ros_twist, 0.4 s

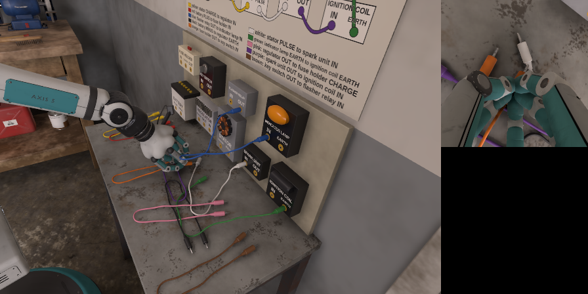R 604 -196 30, 57 -21 -79, -57 -80 -19, 6, tips 0 -10 145, 10 -3 145, 4 7 145, -8 12 145, -10 -4 145. Base. Camera 216 -711 553, 59 55 -59, 71 -70 5

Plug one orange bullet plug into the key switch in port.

twist: {linear: {x: 0.004, y: 0.006, z: 0.031}, angular: {x: -0.02, y: 0.01, z: 0.04}}
gripper: {position: 0.009}
thumb: {thumb_x: 0.000, thumb_y: -0.017, thumb_z: 0.010}
index: {index_x: 0.025, index_y: -0.008, index_z: 0.016}
middle: {middle_x: 0.017, middle_y: 0.024, middle_z: 0.018}
ring: {ring_x: -0.010, ring_y: 0.014, ring_z: 0.014}
little: {little_x: -0.024, little_y: -0.007, little_z: 0.015}
cmd_vel: {linear: {x: 0.000, y: 0.000}, angular: {z: 0.000}}
